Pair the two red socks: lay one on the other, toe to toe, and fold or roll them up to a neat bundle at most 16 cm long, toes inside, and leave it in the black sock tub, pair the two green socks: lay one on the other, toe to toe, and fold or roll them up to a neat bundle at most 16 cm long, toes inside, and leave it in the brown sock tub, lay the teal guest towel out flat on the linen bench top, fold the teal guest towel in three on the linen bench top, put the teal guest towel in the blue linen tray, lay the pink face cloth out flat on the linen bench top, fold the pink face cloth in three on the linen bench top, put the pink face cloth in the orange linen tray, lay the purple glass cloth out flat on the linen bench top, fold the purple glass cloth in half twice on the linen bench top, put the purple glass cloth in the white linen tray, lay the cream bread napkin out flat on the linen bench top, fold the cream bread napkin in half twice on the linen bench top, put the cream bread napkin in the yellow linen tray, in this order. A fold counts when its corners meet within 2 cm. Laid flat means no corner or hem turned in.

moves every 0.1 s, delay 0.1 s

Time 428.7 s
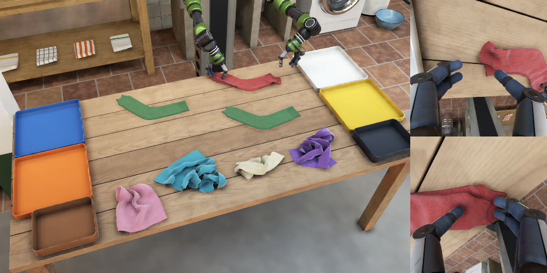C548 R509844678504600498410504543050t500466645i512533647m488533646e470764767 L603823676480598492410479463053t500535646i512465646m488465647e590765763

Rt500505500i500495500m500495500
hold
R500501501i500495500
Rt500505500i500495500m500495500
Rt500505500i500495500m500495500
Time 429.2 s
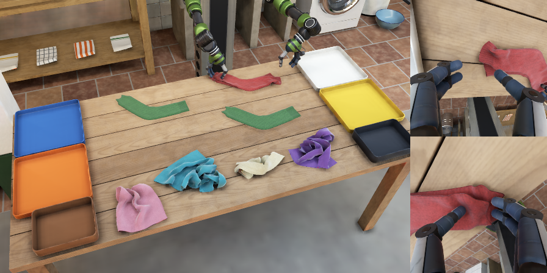C548 R509844678504600498410504543042t500470645i512529647m488529646e470764767 L603823676480598492410479463053t500535646i512465646m488465647e590765763

R499501501500500499500t500505500i500495500
Rt500505500i500495500m500496500
Rt500505500i500495500m500496500
Rt500505500i500495500m500496500
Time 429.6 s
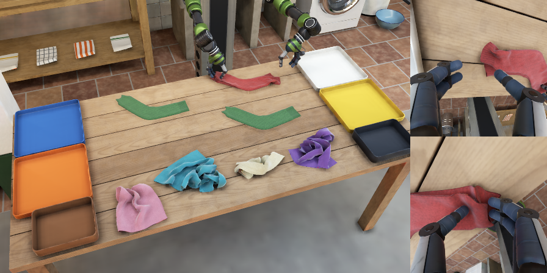C548 R509844678504600498410505543031t500476645i512523646m488524646e470764767 L603823676480598492410479463053t500535646i512465646m488465647e590765763

Rt500505500i500495500m500496500
Rt500505500i500495500m500496500
Rt500505500i500495500m500496500
Rt500505500i500495500m500496500
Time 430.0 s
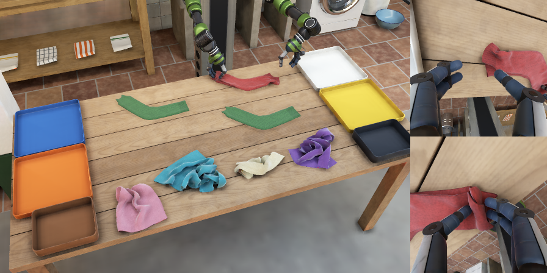C548 R509844678504600497410505543021t500481645i512518646m488519646e471764767 L603823676480598492410479463053t500535646i512465646m488465647e590765763

Rt500505500i500495500m500496500
Rt500505500i500495500m500496500
Rt500505500i500495500m500496500
Rt500505500i500495500m500496500
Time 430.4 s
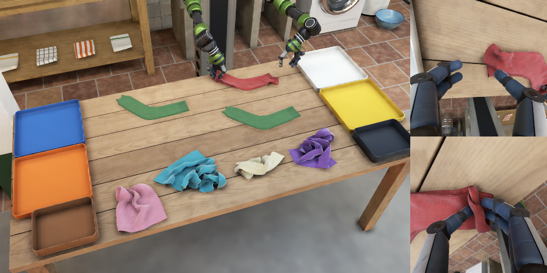C548 R509844678504600497410505543011t500486646i512512647m488515646e471764767 L603823676480598492410479463053t500535646i512465646m488465647e590765763

Rt500505500i500495500m500496500
R500501502t500505500i500495500m500496500
Rt500501500i500494500m500495500
Ri500493499m500495500
Ri500492499m500494500
Rm500494499
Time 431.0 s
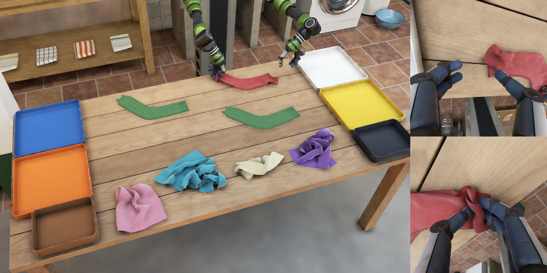C548 R509844678504600497410505543004t500488646i512507648m488510647e471764767 L603823676480598492410479463053t500535646i512465646m488465647e590765763

Ri500497498m500493499
Rm500493499
Rm500493499
Rt500504499i500496499m500497499
Rt500507497i500493498m500495497
Rt500510496i500491497m500493496
R500500501i500491496m500492496
R501495500501499501500
R504490499501498503500
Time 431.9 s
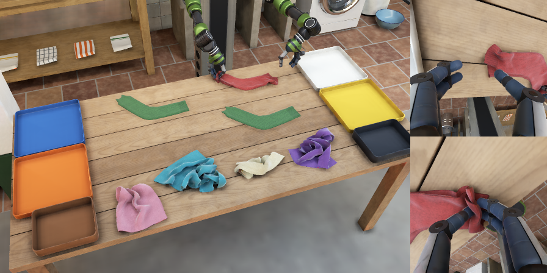C548 R509844678504600497410505543001t500488646i512506648m488506647e471764767 L603823676480598492410479463053t500535646i512465646m488465647e590765763

R507483498502497504500
R510479496502497506500
R512477495503498508500
R514477493504499510500
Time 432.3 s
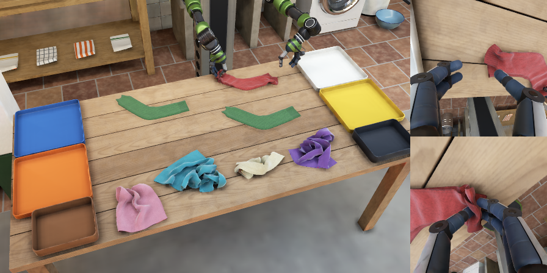C548 R511840678501600499409501541001t500488646i512505647m488506647e469764766 L603823676480598492410479463053t500535646i512465646m488465647e590765763

R516478493505500511500
R518480492506500512500
R521485491506500513500
R523489490506500513500
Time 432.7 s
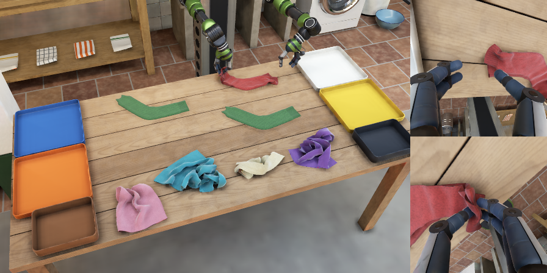C548 R515833675489599504409488539001t500488646i512505647m488506647e469766758 L603823676480598492410479463053t500535646i512465646m488465647e590765763

R524494489506500514500
R525497489507501514500
R526499489507501514500
R526500489506500513500
